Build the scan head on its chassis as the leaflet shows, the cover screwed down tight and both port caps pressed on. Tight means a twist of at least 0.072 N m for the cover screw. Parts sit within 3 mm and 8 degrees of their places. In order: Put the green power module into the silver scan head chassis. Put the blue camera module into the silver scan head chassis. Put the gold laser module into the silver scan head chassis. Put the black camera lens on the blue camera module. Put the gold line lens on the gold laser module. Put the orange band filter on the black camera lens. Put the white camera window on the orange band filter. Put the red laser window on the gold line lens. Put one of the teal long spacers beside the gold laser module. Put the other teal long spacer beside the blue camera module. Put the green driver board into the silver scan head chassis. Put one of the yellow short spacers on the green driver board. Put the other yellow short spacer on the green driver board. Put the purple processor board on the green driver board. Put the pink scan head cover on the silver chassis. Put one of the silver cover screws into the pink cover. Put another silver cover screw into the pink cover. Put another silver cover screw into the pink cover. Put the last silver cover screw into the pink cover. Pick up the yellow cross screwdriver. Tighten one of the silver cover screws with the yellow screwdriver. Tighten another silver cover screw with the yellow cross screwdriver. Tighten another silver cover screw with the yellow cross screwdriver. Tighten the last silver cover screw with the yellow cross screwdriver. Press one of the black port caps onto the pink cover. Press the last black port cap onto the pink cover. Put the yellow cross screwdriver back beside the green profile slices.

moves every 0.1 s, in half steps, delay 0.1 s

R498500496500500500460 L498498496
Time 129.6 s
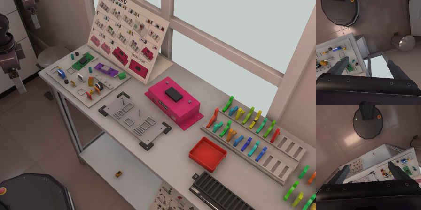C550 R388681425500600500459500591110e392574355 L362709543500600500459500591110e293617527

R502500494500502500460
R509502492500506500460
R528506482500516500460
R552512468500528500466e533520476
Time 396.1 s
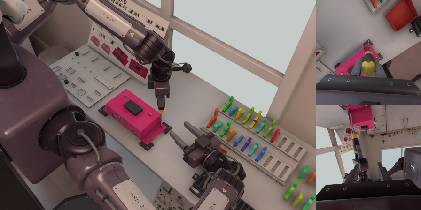C550 R514701391438506578422495438050e504652284 L501716430500600500498500400031e433614449

L499500498500606500500e505504497
L499500498499600498500e504502495
L497500499497562499500
L497500499498522501500
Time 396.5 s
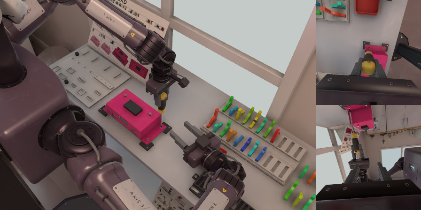C550 R514701391438506578422496438050e504652284 L502716430500600500427500431031e433614448

hold
hold
L495500498499494498500
L495500498499490498500
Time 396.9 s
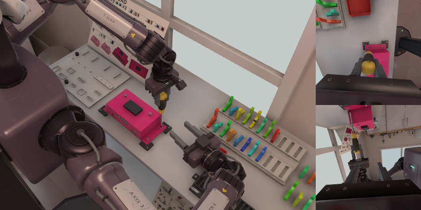C550 R514701391438506578422496438050e504652284 L502716430500600500421500439031e433613447

L497500499
hold
hold
hold
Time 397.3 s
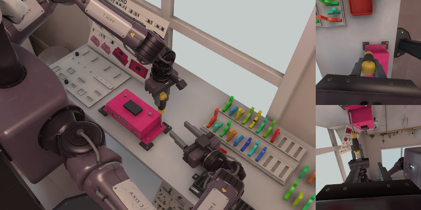C550 R514701391438506578422496438050e504652284 L502716430500600500424500435031e433614448

L497500499500544500500e505510502
L496500497500590500500e505510502
L496500497497608499500e504504498
L498500496498604501500e504500491
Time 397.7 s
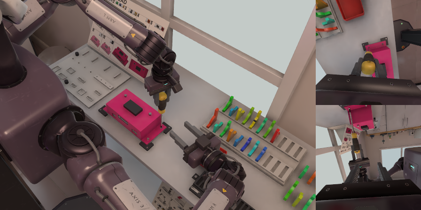C550 R514701391438506578422496438050e504652284 L502716430500600501407500464031e433614448

L498500496498564501500
L496500497498522501500
hold
hold
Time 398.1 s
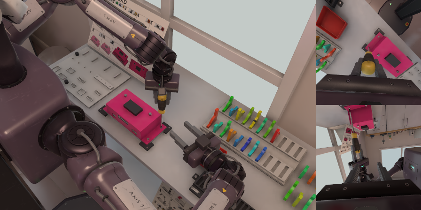C550 R514701391438506578422496438050e504652284 L502716430500600500401500513031e433613447

L496500500497494499500
L496500500497490499500
hold
hold
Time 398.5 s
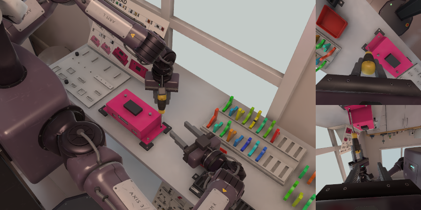C550 R514701391438506578422495438050e504652284 L502716430500600500400500509031e433614448

L496490497500498500500
L496484500500490500500
L495486503498450501500
L495492503498408501500
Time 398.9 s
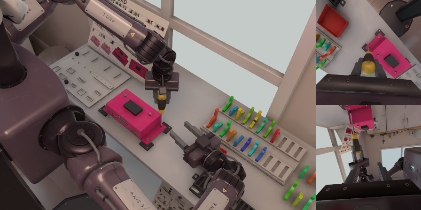C550 R515701391438506578422495438050e504652284 L502715430500600500400500506031e433613448

L495498503500390500500
L495498503500388500500
L494498501500388500500
L493498499500388500500
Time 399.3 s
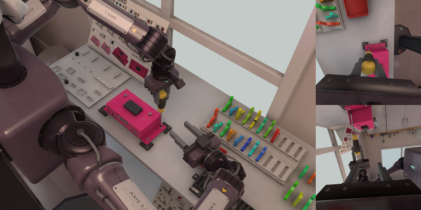C550 R514701391438506578422495438050e504652284 L502714430500600499424499435031e433619453

L492500498500388500500
L495500498500388500500e505514502
L495498498500388500500e504496491
L494498497500388500500e505500493
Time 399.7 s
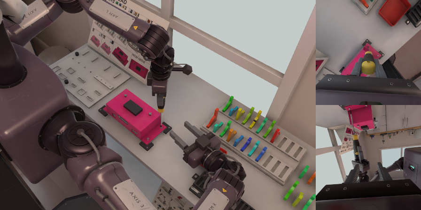C550 R514701391438506578422496438050e504652284 L501714430500600499500499400031e433624457

L495498496500388500500e504506498
L496498497500388500500e506504494
L497498499500388500500e506504494
L496500497500386500500e506506494
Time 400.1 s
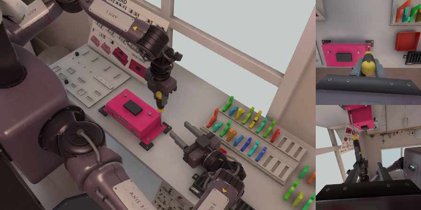C550 R514701391438506578422496438050e504652284 L501714429500600500575499434031e433624457

L496500497498386501500e505500493
L496498497498388501500e505500493
L497498499500388500500e505502493
L499500498500388500500e506502490
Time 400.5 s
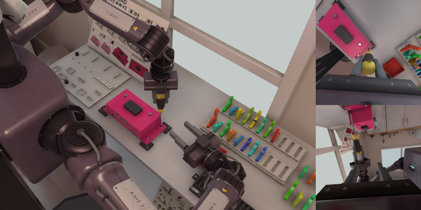C550 R514701391438506578422496438050e504652284 L501714429500600499599500514031e434624457

L499498498500388500500e507504492
L499498498500388500500e506504494
L498498501498388501500e505502493
L498498501498394501500
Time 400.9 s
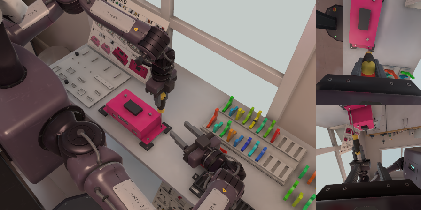C550 R514701391438506578422496438050e504652284 L502715429500600500555500584031e434624456

L498498501500434500500
L497498499500478500500
L496498500
hold
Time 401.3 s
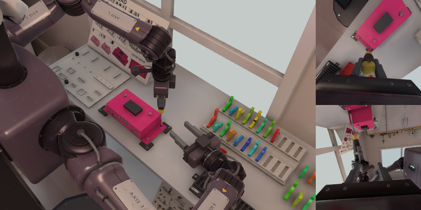C550 R514701391438506578422495438050e504652283 L502715429500600500507500600031e435626456

Le502492492
L493500499502498499500
L490502498502496499500
hold
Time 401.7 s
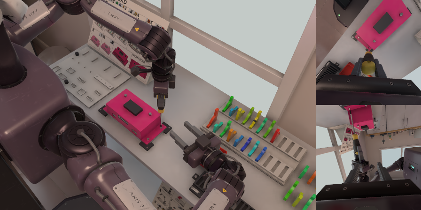C550 R514701391438506578422496438050e504652284 L502715429500600500507500600031e434625456

hold
hold
L497502499
L497506499500508500500e504498491
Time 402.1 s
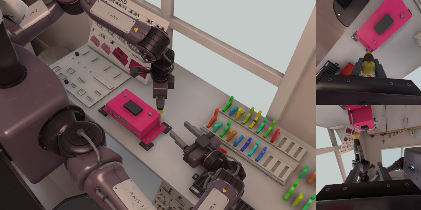C550 R514701391438506578422495438050e504652284 L501715429500600500506500600031e434625457

L496504500500546500500e505486484
L496506500500588500500
L496506502500608500500
L495506503500604500500
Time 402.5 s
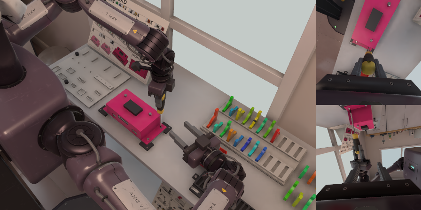C550 R514701391438506578422496438050e504652284 L501715429500600500548500588031e434622455

L495506503500566500500e500484484
L496506500
L496506500502504499500
hold
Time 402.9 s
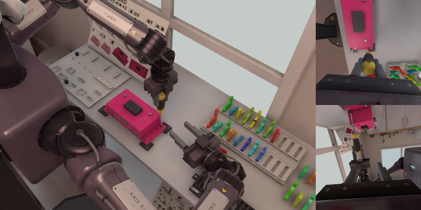C550 R514701391438506578422496438050e505652284 L501715429500600499578501563031e433618452

hold
L496506502500496500500
L496506500500490500500
hold
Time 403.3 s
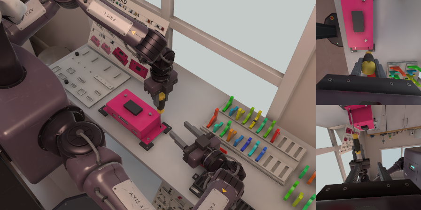C550 R514701391438506578422496438050e504652284 L501715429500600499577500564031e433618452

hold
L494502501
hold
hold
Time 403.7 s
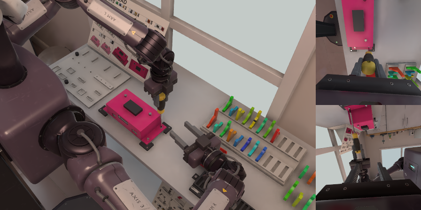C550 R515701391438506578422496438050e504652284 L501716429501600500575500566031e433619453

L497500499
L499500498
hold
hold
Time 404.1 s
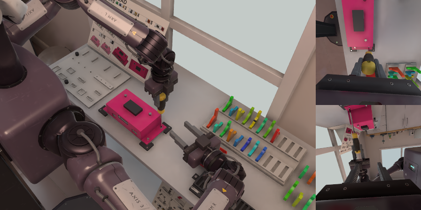C550 R514701391438506578422496438050e504652284 L502716429500600500575500566031e434619452

hold
L496500500500548500500
L494500501500596500500
L494500501500612500500
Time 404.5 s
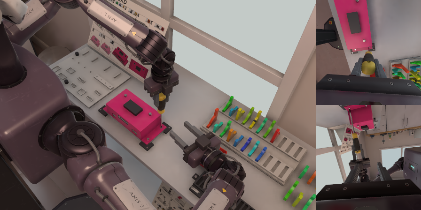C550 R514701391438506578422495438050e504652284 L502716429500600500589500545031e434618452

L494500501500612500500
L495500503500612500500e503494489
L495500503500612500500e504506500
L497498504500612500500e504508500
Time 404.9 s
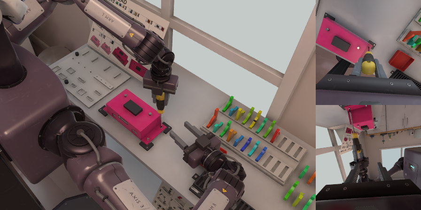C550 R515701391438506578422496438050e504652284 L501716429500600500593500462031e433613449

L496498502500604500500e504504495
L496498502500566500500
hold
hold
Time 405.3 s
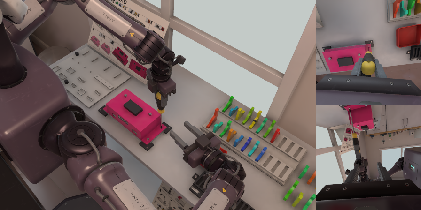C550 R514701391438506578422496438050e504652284 L501716430500600500555500417031e433614449

hold
L497498499500496500500
L497498499500492500500
hold
hold
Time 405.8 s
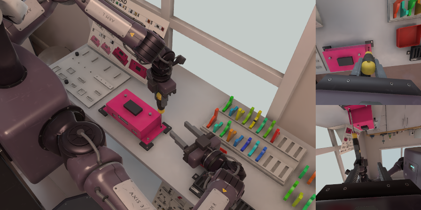C550 R514701391438506578422495438050e504652284 L501716430500600500557500418031e433614449

L496486500
L496470500
L496450500
L496438500
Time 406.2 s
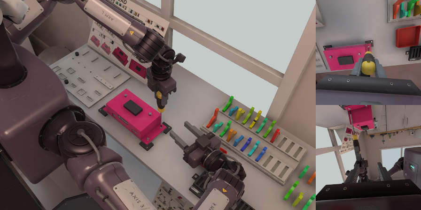C550 R515701391438506578422495438050e504652284 L501713430500600500558500418031e432612449

L494432501500496500500
L488434504500488500500
L468448512500460500500
L444466523500432500500
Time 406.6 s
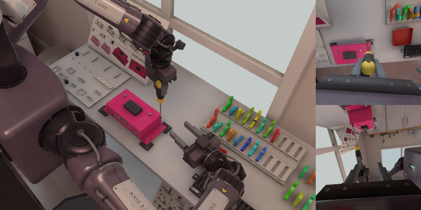C550 R514701391438506578422496438050e504652284 L500699430500600500561500421031e427606448

L428484531500410500500
L420496536498398501500
L418498537498394501500e449514566
L420498536501394502500e442502549
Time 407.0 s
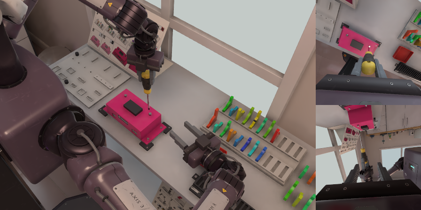C550 R514701391438506578422495438050e504652284 L487695437501600500596499473031e417606462

L419498534501394502500e438498540
L419498534501394502500e433496536
L419498534498394501500e431496532
L417502535498394501500e428504531
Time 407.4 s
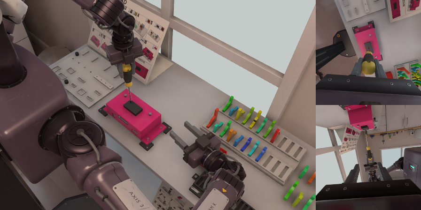C550 R514701391438506578422496438050e504652284 L470695445500600500586499551031e402606473

L418508537500394500500e427504525
L423518534500396500500e434512524
L437536527500416500500e453526527
L453556518498440501500e476536527
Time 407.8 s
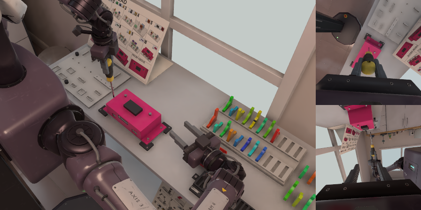C550 R514701391438506578422496438050e504652284 L453697453501600500523500597031e385607479

L474562511499468503500
L490558503501490502500
L497542499
L497524499
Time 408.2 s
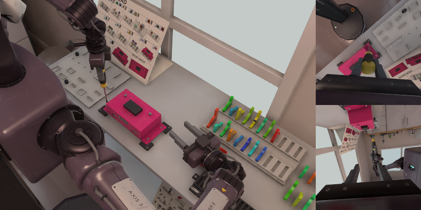C550 R514701391438506578422495438050e505652284 L447710456499600500495500600031e383614484

L497508499499500498500
hold
hold
hold
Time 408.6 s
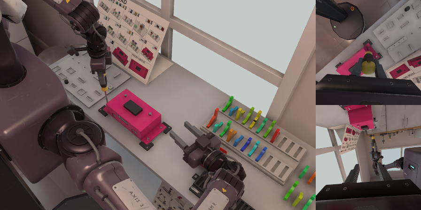C550 R514701391438506578422496438050e504652284 L447713455500600500495500600031e384616485

L497498499
hold
L497500499500498500500
L497502499
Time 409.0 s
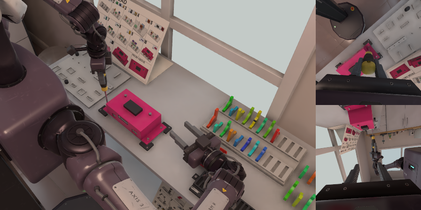C550 R515701391438506578422495438050e505652284 L447713455500600500494500600031e384616485

L496504497502498499500
hold
L497504499
L496506502
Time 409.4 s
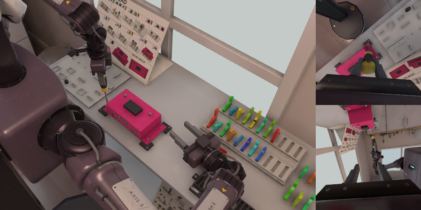C550 R514701391438506578422496438050e505652284 L447714455500600500493500600031e384616485

L496506502
hold
hold
L496502500500546500500e503492494
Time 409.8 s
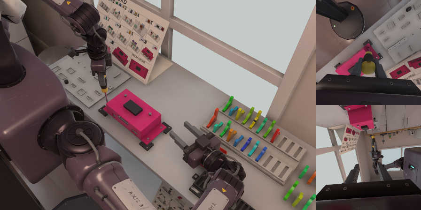C550 R514701391438506578422496438050e505652284 L447715455500600500493500600031e385617485

L495500498500594500500
L493500499502610499500e502482490
L493500499502612499500
L494500501500612500500e503482489
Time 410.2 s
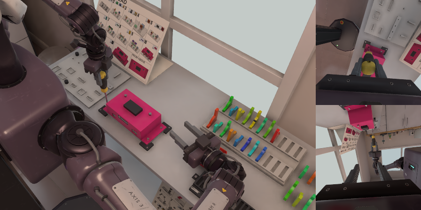C550 R514701391438506578422496438050e504652284 L446715455500600500556500583031e385614484

L495500503500612500500
L495500503500610500500e505482488
L495500503502610499500
L496500502502612499500
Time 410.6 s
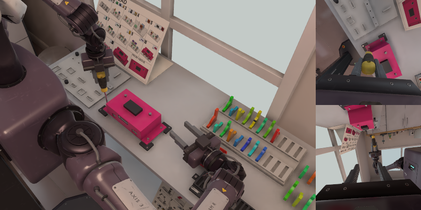C550 R514701391438506578422496438050e505652284 L446715455500600500599500513031e384610482

L496500502502612499500
L497500504500612500500e505500497
L497500504500612500500
L499500503500612500500e505504502
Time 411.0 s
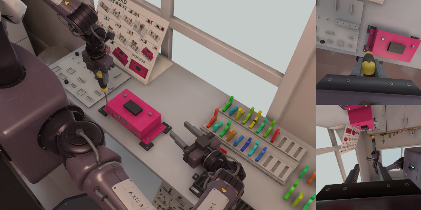C550 R514701391438506578422495438050e505652284 L446715456500600500575500434031e384609480

L498500501502610499500
L498500501502610499500
L501500502500612500500e505502502
L501500502500612500500
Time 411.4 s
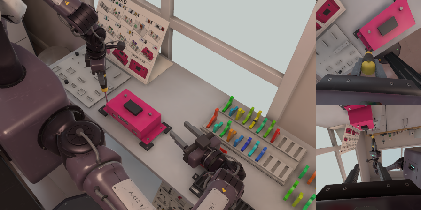C550 R514701391438506578422496438050e505652284 L446715456500600500501500400031e385608480

L500500500500612500500
L499502498499612498500e504502500
L499502498499612498500e503510505
L499500498499610498500
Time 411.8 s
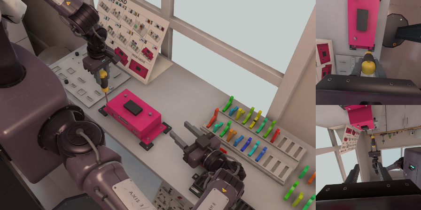C550 R514701391438506578422496438050e505652284 L447715456500600500425500434031e386608479

L499498498500602500500e504498498
L496490497500560500500e497506504
L496482500500504500500e491510509
L494488501500448500500e492512511
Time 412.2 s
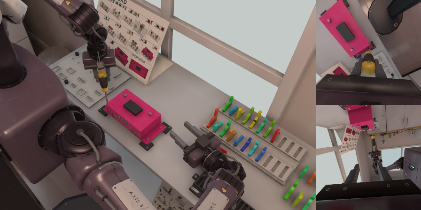C550 R515701391438506578422495438050e504652284 L447714456500600500401500484031e385608480

L494496501500408500500e497516511
L496498500500390500500
L496498500502388499500
L496500500502388499500e498514510
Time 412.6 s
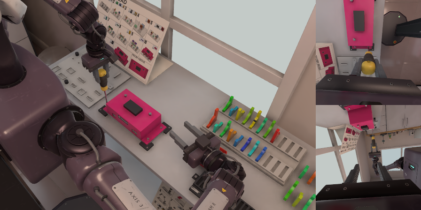C550 R514701391438506578422495438050e504652284 L446713456500600500434500425031e384612482

L495500498499388498500
L495498498499388498500
L495500498500388500500e504514507
L495500498500388500500e506502499
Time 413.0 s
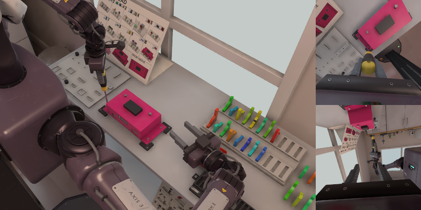C550 R514701391438506578422496438050e504652284 L446713456500600500513500401031e382616485

L496500497500388500500
L498498496500388500500e505512504
L498498496500388500500
L496500497500388500500
